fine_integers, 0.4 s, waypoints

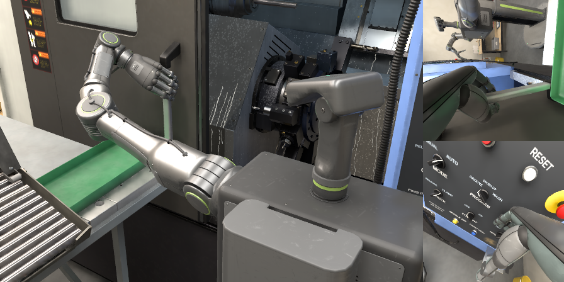R 338 -367 1290, 0 0 -100, 100 0 0, 114, tips 18 -13 147, 25 124 148, 5 125 149, -15 125 145, -33 123 122. L 494 712 1176, 70 -33 -64, 45 89 2, 12, tips 16 -43 145, 24 -77 149, 5 -69 149, -15 -67 145, -31 -70 130. Camera -669 -224 1754, 75 49 -45, 55 -84 0
33789,-36722,128966,-22201,-22202,27,11420,1775,-1265,14698,2509,12408,14843,470,12464,14914,-1493,12508,14473,-3344,12295,12239,49359,71195,117614,5334,22063,-2246,1231,1601,-4286,14533,2358,-7741,14933,454,-6853,14894,-1459,-6695,14479,-3083,-7014,13027

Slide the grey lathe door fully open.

33754,-36677,128992,-22211,-22210,16,11420,1774,-1263,14699,2510,12407,14843,469,12464,14914,-1494,12507,14474,-3344,12294,12240,48973,72418,117763,4740,22666,-2150,8,2260,-7498,13026,2355,-5407,14083,543,-5697,14320,-1457,-6632,14476,-3339,-6783,13008
